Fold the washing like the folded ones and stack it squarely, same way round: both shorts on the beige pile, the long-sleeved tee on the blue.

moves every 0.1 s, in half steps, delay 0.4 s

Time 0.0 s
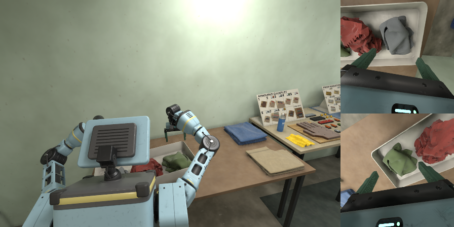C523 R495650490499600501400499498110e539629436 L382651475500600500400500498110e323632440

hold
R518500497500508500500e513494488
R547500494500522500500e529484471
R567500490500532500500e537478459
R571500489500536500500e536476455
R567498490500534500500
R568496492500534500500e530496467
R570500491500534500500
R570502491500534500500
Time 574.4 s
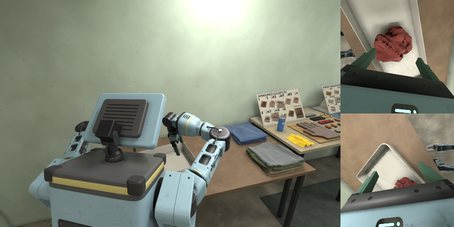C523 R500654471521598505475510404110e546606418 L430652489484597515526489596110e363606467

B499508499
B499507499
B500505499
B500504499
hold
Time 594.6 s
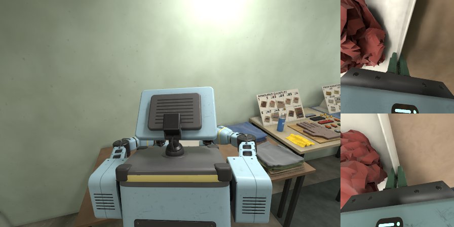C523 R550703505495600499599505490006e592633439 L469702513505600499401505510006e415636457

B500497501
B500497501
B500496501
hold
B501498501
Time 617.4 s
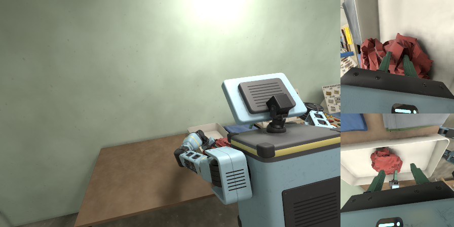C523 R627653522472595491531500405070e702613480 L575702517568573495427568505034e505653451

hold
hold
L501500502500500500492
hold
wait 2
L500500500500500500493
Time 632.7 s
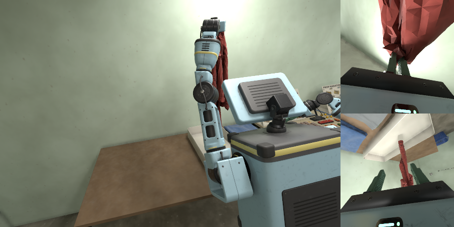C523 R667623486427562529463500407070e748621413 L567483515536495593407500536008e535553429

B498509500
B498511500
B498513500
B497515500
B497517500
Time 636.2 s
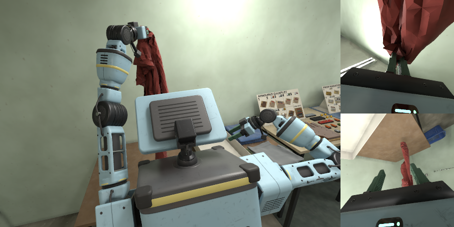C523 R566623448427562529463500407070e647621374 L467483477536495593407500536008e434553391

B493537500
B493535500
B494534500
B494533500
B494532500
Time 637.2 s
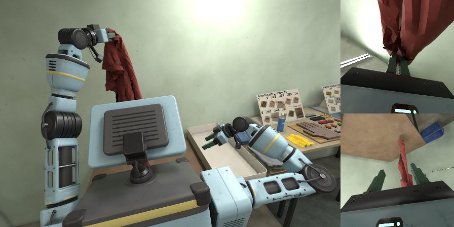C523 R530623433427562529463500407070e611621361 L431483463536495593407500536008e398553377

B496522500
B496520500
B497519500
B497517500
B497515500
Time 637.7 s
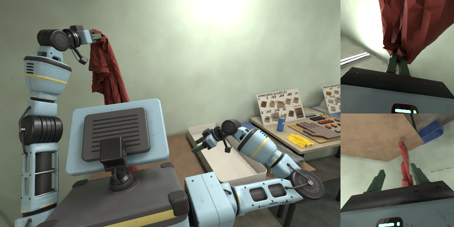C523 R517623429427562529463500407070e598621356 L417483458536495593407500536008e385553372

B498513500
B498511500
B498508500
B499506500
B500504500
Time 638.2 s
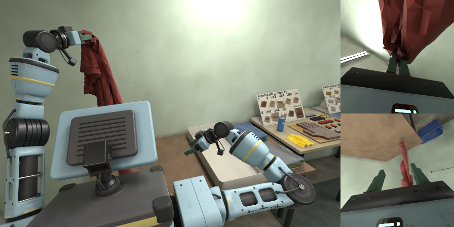C523 R508623425427562529463500407070e590621352 L409483455536495593407500536008e376553369

B500503500
hold
hold
hold
hold
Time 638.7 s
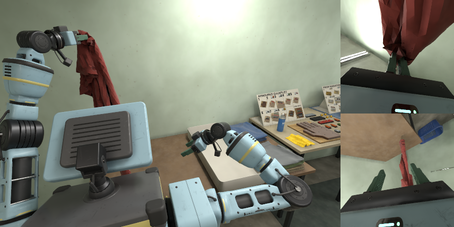C523 R505623424427562529463500407070e587621351 L406483454536495593407500536008e373553368

hold
hold
hold
hold
hold
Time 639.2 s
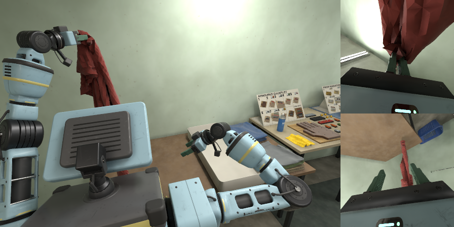C523 R505623424427562529463500407070e587621351 L406483454536495593407500536008e373553368

hold
hold
hold
hold
hold
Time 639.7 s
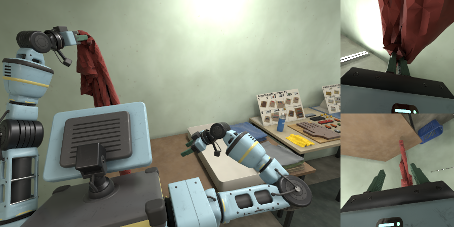C523 R505623424427562529463500407070e587621351 L406483454536495593407500536008e373553368

hold
hold
hold
hold
hold
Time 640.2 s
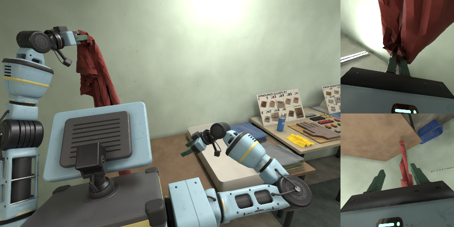C523 R505623424427562529463500407070e587621351 L406483454536495593407500536008e373553368

hold
hold
hold
hold
hold
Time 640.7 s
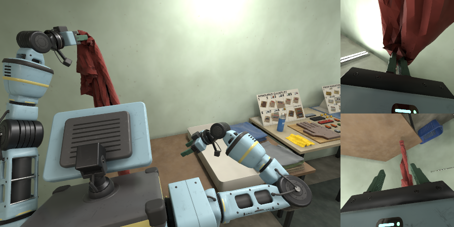C523 R505623424427562529463500407070e587621351 L406483454536495593407500536008e373553368

hold
hold
hold
hold
hold
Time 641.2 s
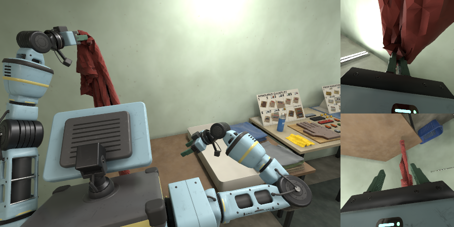C523 R505623424427562529463500407070e587621351 L406483454536495593407500536008e373553368

hold
hold
hold
R493486503514496498504
R484472509527492498507
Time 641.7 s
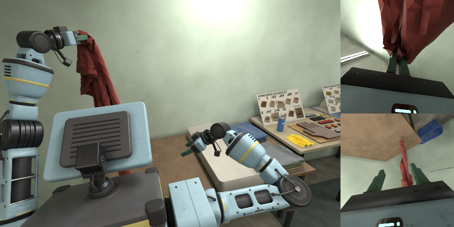C523 R505623424427562529463500407070e587621351 L406483454536495593407500536008e373553368

R480468508533490497500
R480468508533492497503
R481468507533492497500
R481468507532490498503
R481468506531490496500
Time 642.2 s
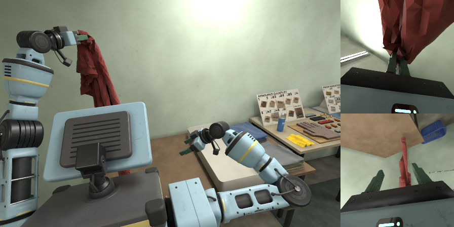C523 R503619426426558535467515407077e587620352 L406483454536495593407500536008e373553368

R479468506533490495503
R479468506533492497500
R480468508532492498503
R481466507532490498500
R479466506533490497503
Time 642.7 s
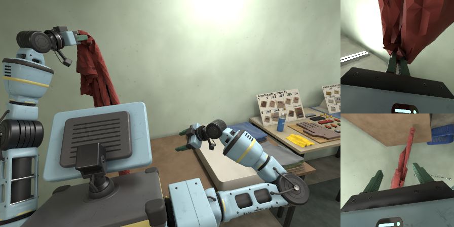C523 R497610428425548545476544413086e586620355 L406483454536495593407500536008e373553368

R479468506533492497500
R481468506533492497503
R481466506532490498500
R481468506532490498503
R481468507533492497500
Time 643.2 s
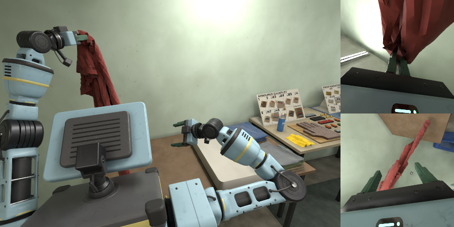C523 R492601430422536551484568429092e586619357 L406483454536495593407500536008e373553368

R480468508533492497503
R479468506532490498500
R479468506532490498503
R481466506533492497500
R481466506533492495504
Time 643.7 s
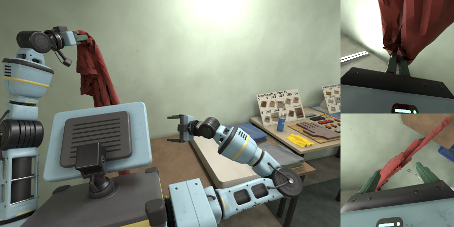C523 R486593432418522553492587452101e585618361 L406483454536495593407500536008e373553368

R482466503531490496500
R480468504532490498503
R480468504533492497500
R481470501532492498500
R490480502519494499500
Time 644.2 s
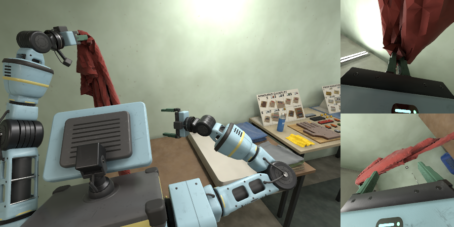C523 R481584433414510551499598479108e584617367 L406483454536495593407500536008e373553368

R496494501
hold
hold
hold
hold
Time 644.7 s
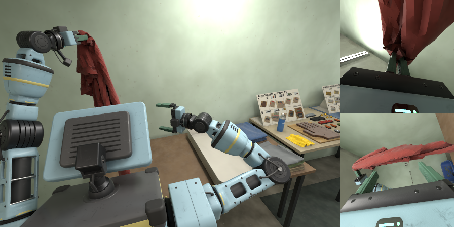C523 R477578434411501546501600500110e582616371 L406483454536495593407500536008e373553368

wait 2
R496532500487500501500
R488566503474500500500
R485578506470500499500
R486576508470498499500
R484574509470498499500
R483574507468500500500
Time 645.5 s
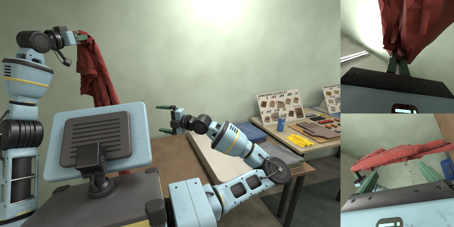C523 R476585434412505546501600491110e583617370 L406483454536495593407500536008e373553368

R483576507468500500500
R486574508470500499500
R485576506470498499500
R485576506470498499500e497500514
R485576506470500499500
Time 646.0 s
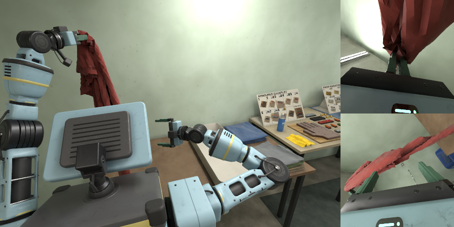C523 R472605436411517542500593462110e582619372 L406483454536495593407500536008e373553368

R483572505470500499500
R483578505468500500500
R485578506470500499500
R486576503470498499500
R484576502470500499500
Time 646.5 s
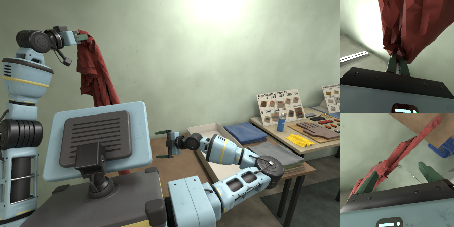C523 R468625438411529535501578438110e581620376 L406483454536495593407500536008e372553368

R469576504470502499500e479508539
R457576506471506497500 Le506500498
R452574509473508496500
R453578506471508497500e462510556
R454574508471508499500
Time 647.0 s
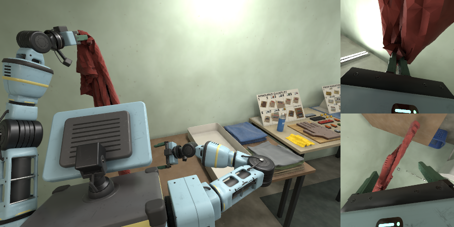C523 R462646439411537525500557418110e577624384 L406483454536495593407500536008e372553368

R453578506471508497500
R451580507471508497500
R452576509473508496500
R454576508473508496500e445522546
R452574509471508499500
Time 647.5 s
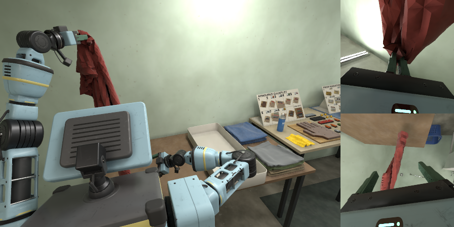C523 R449667441413546520495533406110e566627399 L406483454536495593407500536008e373553368

R452574509471508499500
R455570507473508496500
R474540504484506498500
R492512501
hold
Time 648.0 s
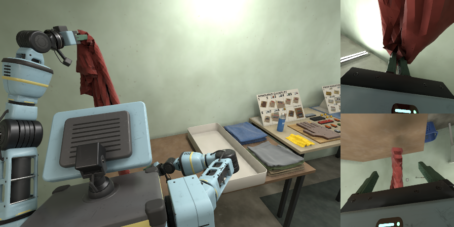C523 R436687443415552513489507401110e552635411 L406483454536495593407500536008e373553368

hold
hold
hold
hold
R501498502
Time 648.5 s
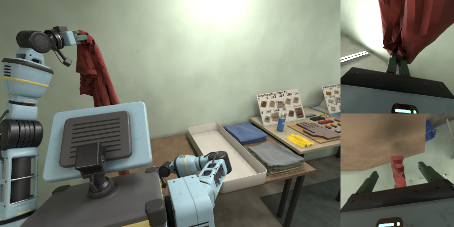C523 R432692444416553511486500401110e547638413 L406483454536495593407500536008e373553368

hold
hold
hold
hold
hold
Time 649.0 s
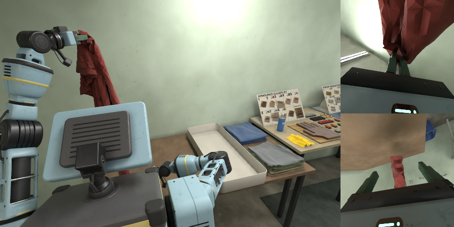C523 R433692444416553512486500401110e547637413 L406483454536495593407500536008e373553368

hold
hold
hold
hold
hold
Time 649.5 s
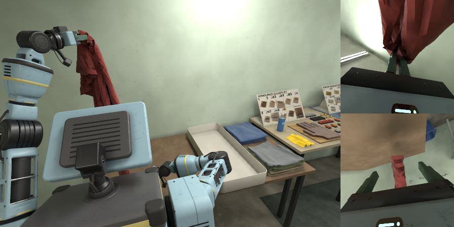C523 R433692444416553512486500401110e547638413 L406483454536495593407500536008e373553368

hold
hold
hold
hold
hold
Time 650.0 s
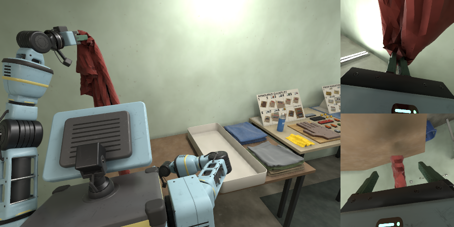C523 R433692444416553512486500401110e547638413 L406483454536495593407500536008e373553368

hold
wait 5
R477510503500500500495
R454522508500500500490e454508525
R442528511
R445528513500500500495
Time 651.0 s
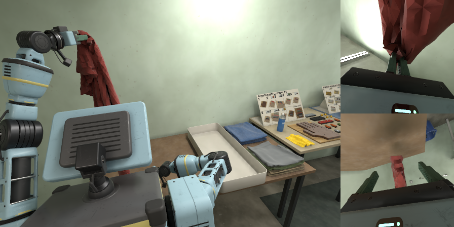C523 R433692444416553512486500401110e547638413 L406483454536495593407500536008e373553368

R444528512
R444526512500500500495
R444528512
R451526511e445514513
R468516506
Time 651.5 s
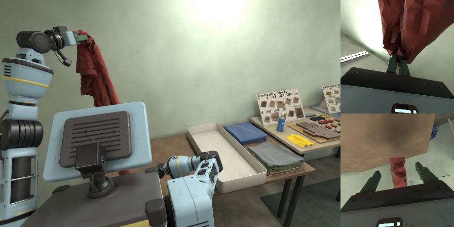C523 R420698447416553511487500401095e534642419 L406483454536495593407500536008e373553368

hold
hold
hold
hold
hold
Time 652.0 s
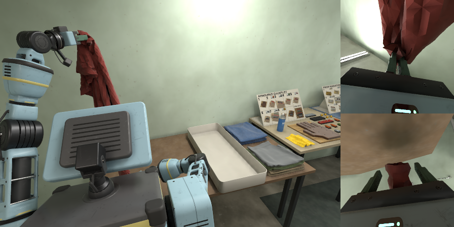C523 R408704449416553511487500401090e523645422 L406483454536495593407500536008e373553368

hold
R500500500
hold
hold
hold
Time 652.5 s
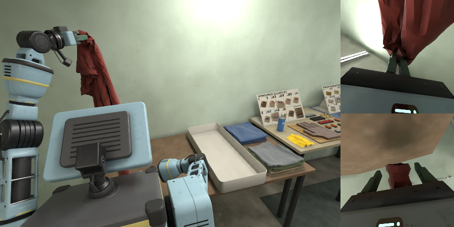C523 R408704449416553511487500401090e523645422 L406483454536495593407500536008e373553368

hold
hold
R500500500500500500482
hold
hold
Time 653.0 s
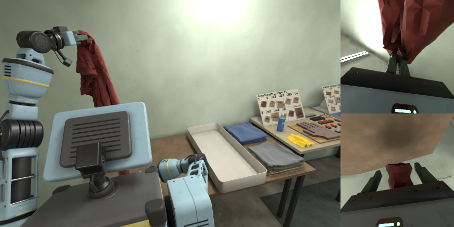C523 R408704449416553511487500401090e523645422 L406483454536495593407500536008e373553368

hold
R500500500500500500482
hold
hold
hold
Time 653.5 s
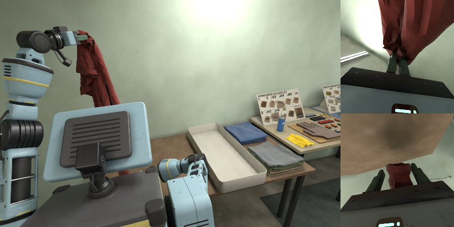C523 R408704449416553511487500401072e523645422 L406483454536495593407500536008e373553368

R500500500500500500482
hold
hold
hold
R500500500500500500490
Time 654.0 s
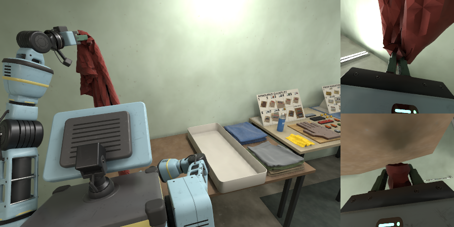C523 R408704449416553511487500401048e523645422 L406483454536495593407500536008e373553368

R500500500500500500490
R499500498500500500492
hold
hold
hold
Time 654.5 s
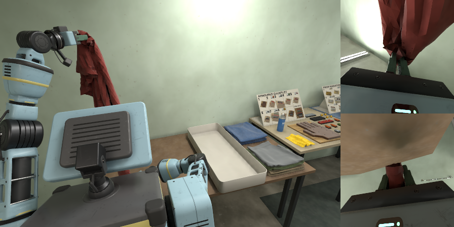C523 R408704449416553511487500401026e523645422 L406483454536495593407500536008e373553368

R500498500500500500491
R500498500500500500491
R503500501500500500495
hold
R500500500
